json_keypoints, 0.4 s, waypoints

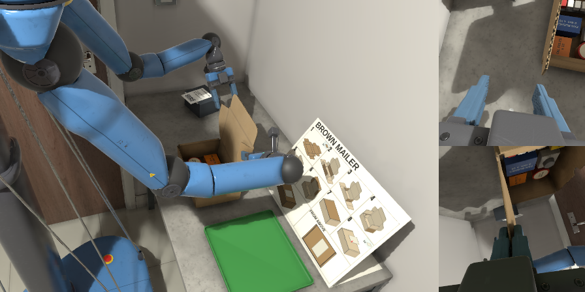R 566 -58 974, -8 84 -53, -99 -3 11, 8. L 613 234 970, 17 -52 -84, -98 -3 -18, 64. Base. Camera 135 -760 1726, 32 68 -66, 93 -35 9
{"right": {"points": [575.2, -159.3, 1037.2, 579.5, -57.7, 972.0, 551.8, -58.4, 975.0]}, "left": {"points": [593.1, 296.2, 1070.9, 571.5, 232.9, 962.7, 654.3, 235.0, 977.7]}, "base": [0.0, 0.0, 0.000]}

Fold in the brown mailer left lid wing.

{"right": {"points": [576.2, -159.3, 1037.5, 576.4, -57.9, 972.5, 556.4, -58.5, 974.6]}, "left": {"points": [597.3, 278.4, 1071.1, 575.5, 215.2, 962.9, 658.4, 217.6, 977.6]}, "base": [0.0, -0.2, 0.000]}
